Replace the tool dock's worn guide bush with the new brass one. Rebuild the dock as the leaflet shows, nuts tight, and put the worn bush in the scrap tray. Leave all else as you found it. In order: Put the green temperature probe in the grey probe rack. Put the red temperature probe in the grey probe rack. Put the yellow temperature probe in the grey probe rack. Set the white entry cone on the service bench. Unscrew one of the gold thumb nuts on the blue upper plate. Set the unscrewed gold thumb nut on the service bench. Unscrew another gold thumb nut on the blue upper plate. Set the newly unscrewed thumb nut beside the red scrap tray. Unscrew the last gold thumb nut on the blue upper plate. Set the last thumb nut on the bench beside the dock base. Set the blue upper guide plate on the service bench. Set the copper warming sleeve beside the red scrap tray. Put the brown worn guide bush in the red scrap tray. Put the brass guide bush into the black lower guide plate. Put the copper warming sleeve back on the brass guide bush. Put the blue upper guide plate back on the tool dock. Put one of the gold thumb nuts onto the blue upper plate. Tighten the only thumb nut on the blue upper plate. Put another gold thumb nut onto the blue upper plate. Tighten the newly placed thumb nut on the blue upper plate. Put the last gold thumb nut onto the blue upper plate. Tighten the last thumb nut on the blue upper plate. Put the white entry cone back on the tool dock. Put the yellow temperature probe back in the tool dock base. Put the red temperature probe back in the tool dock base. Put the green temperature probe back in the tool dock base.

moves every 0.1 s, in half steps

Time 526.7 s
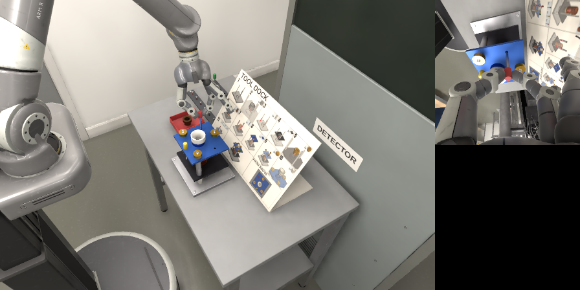C549 R481684449513595472596495527008t500484675i530597676m500516678r470597676e413548432

R500506500
R500506500
hold
hold
hold
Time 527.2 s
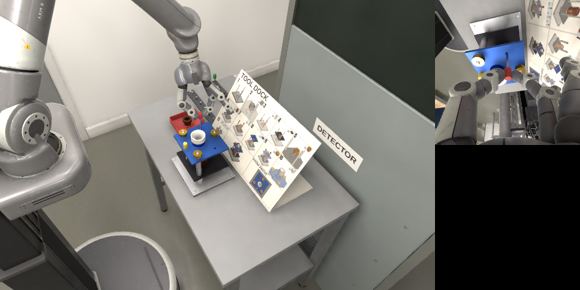C549 R481685449513595472596495527008t500484675i530597676m500516678r470597676e413549433

R500510500
R500522500
R500534500
R500542500
R499544499
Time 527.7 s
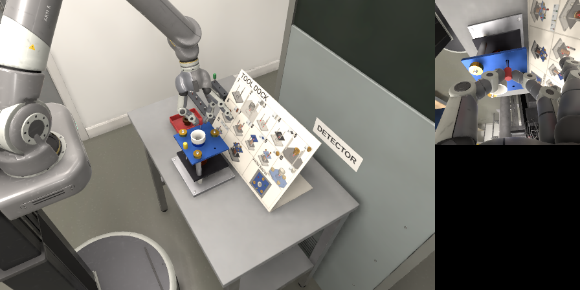C549 R481692449513595472596495527008t500484675i530597676m500516678r470597676e415552436

R501538499
R501528499
R500516500
R499506501501500501500
hold
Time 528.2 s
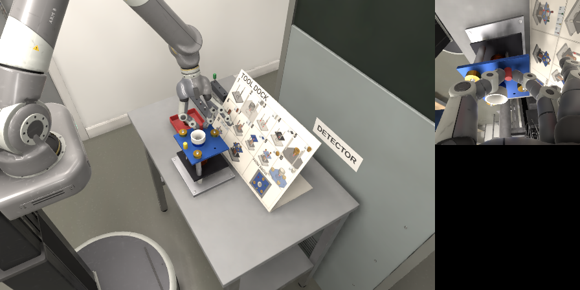C549 R481698449513595472596495527008t500485675i530597676m500516678r470597676e418556439

R500504500
hold
Rt500511496m500479491
Rt500504499m500493498
R500502500t500499500m500501500
R500500500t500498500m500502500
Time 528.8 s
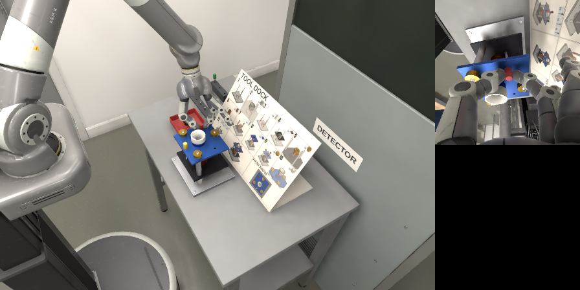C549 R482698449512595472596495527010t500484675i530597676m500518679r470597676e418556439

Rt500496500m500502499
R500494500t500495500m500503499
R500486500t500490500i500513492m500505499r500513492
R500476500t500492500i500516490m500504500r500516490
R497466503t500495500i500516490r500516490
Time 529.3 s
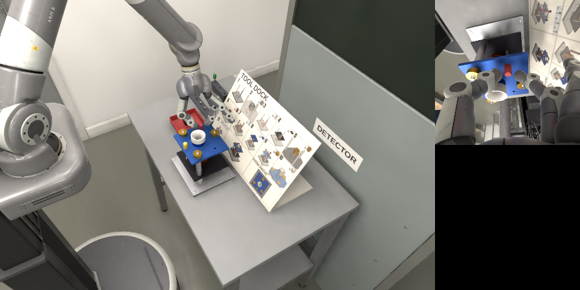C549 R482695449513595472596495527023t500476675i530606671m500523678r470606671e417554438

R494458517500488500500i500516489r500516489
R490458536499470501500i500512491r500512491
R485470569499446501500i500509493r500509493
R480484598497426500500r500504496
R484498617497416500500i500504497
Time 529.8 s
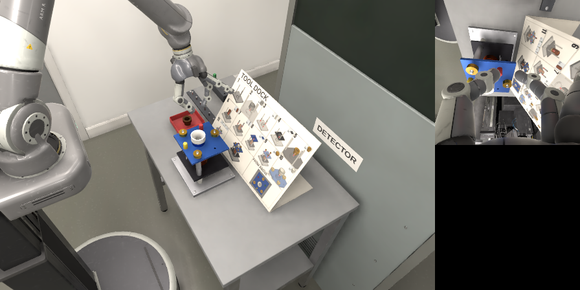C549 R479686464522595478579496561025t500475675i530622659m500523678r470622659e411549435

R491510621499414501500i500502498r500503497
R499518622499416501500r500505496
R505522622500418500500
R510526622500420500500r500503497
R518528621500422500500
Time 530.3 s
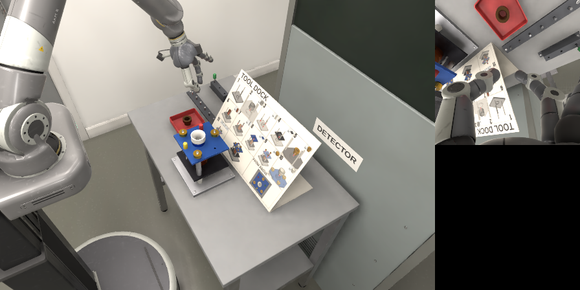C549 R478691498531595498510499599025t500475675i530624657m500523678r470625657e416557441

R523532618501424501500
R529534615503428500500
R533538614503432500500
R536542614501434499500
R538546604501440499500
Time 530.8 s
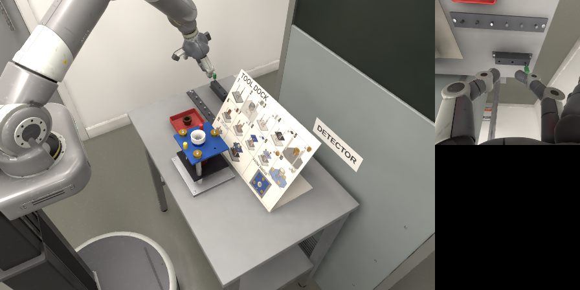C549 R486701531525595516445501584025t500475675i530624657m500523678r470625657e433577448

R535548596503446500500
R532552577503456500500
R527558557504468499500
R516558532504482499500
R507550510
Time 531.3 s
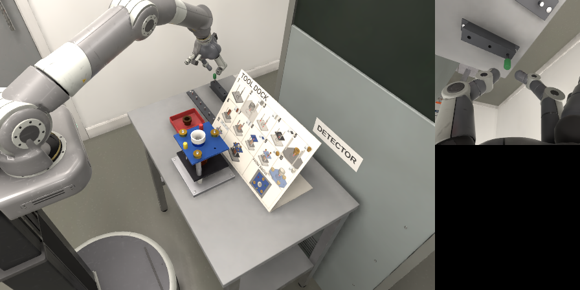C549 R492715550518595524419501558025t500475675i530624657m500523678r470625657e443605453

R503538500
R501524499503500500500
R501512499
hold
hold
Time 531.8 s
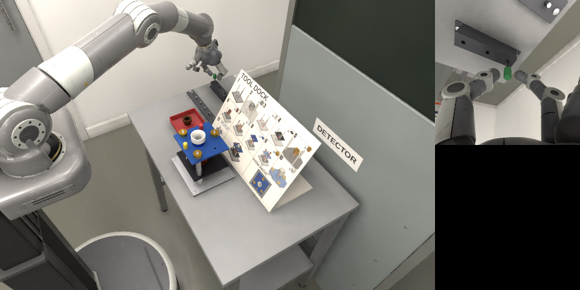C549 R493721550518595525419500558025t500475675i530624657m500523678r470625657e444609454

R500500500
Rm500499500
Rt500504500m500496500
hold
Rm500495500
Rt500504500m500495500
Rt500504500
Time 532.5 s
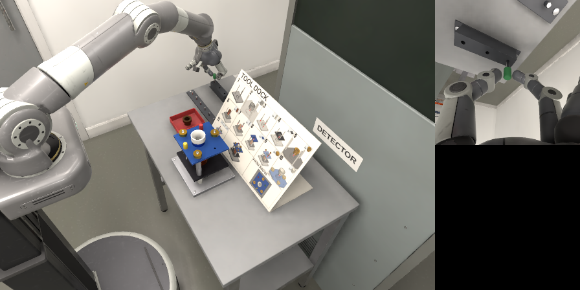C549 R493721550518595525419500558016t500478675i530624657m500518678r470625657e444609454

Rm500495500
Rt500504500m500495500
Rt500501500m500497499
Rt500507498i500496503m500488495r500495504
Rt500513495i500493506m500479490r500493506
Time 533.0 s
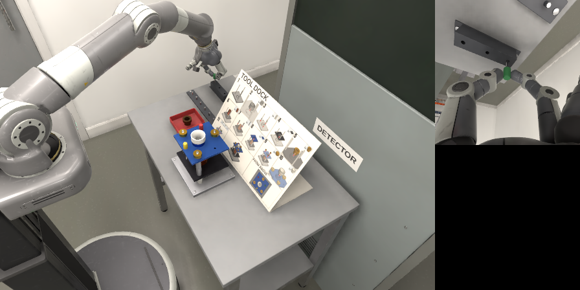C549 R493721550518595525419500558010t500481676i530622659m500515678r470623658e444609454

Rt500516493i500493506m500476488r500493506
Ri500492506r500492506
R500492500t500516493i500492506m500475488r500492506
R500482500i500492506r500492506
R500464500i500492505r500492505
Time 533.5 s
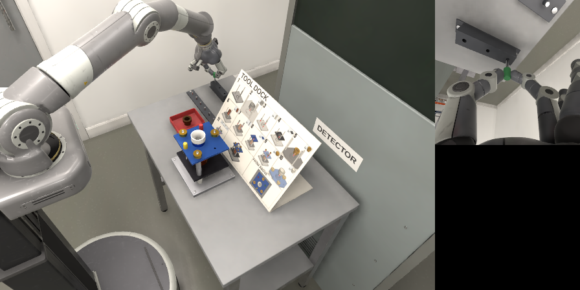C549 R493718550518595525419500558008t500482675i530611668m500514677r470611667e443607453

R501444499i500492505r500492505
R499434484500506500500i500492505r500492505
R500434465499514501500i500492505r500492505
R499436438499524501500r500492504
R501438411500536500500
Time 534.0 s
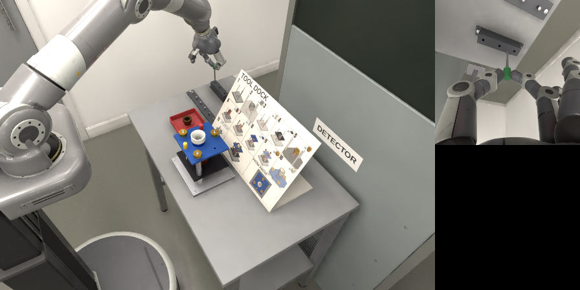C549 R493701540521595523428500569008t500482675i530600675m500514677r470599675e442589448

R500442395500542500500
R499448388500546503500r500496501
R501454387500546503500
R502460385499546501500
R501462384499548501500
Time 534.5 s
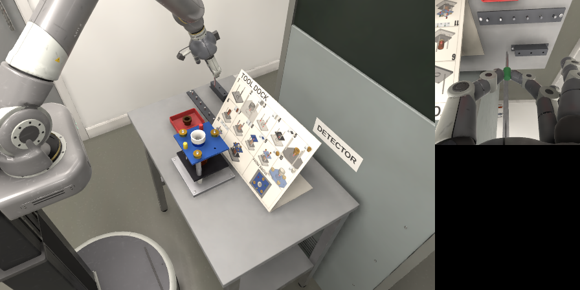C549 R493688509529595514463497593008t500482675i530599675m500514677r470594676e433562436

R501464384499548501500
R502466383499548501500
R502468383497548500500
R502470383497548500500
R502472383499550501500
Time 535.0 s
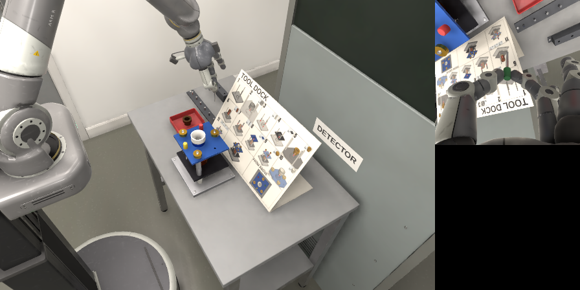C549 R493679477532595501508496600008t500482675i530599675m500514677r470594676e422547425

R501476381499550501500
R502480380499548501500
R502484380499550499500
R504486381499550499500
R502494385499548501500
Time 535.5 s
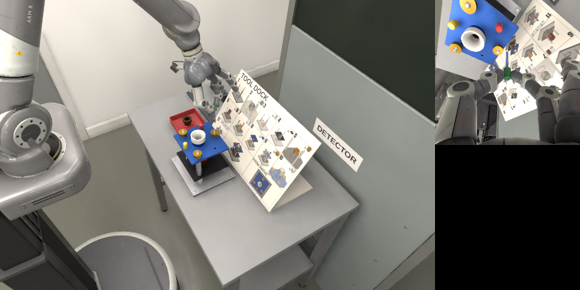C549 R493674444529595488552495585008t500482675i530599675m500514677r470594676e416538414

R503504390499546501500e493492487
R503518415499534499500e500502500
R500528448499520499500e510508510
R501530475497512500500
R502524493
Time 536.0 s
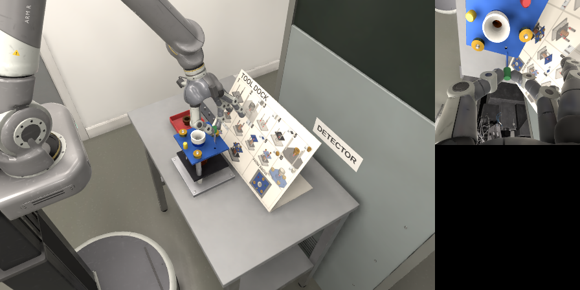C549 R494680427526595481571495571008t500482675i530599675m500514677r470594676e417539414

R500516500
R500510500
hold
R500502500
hold
hold
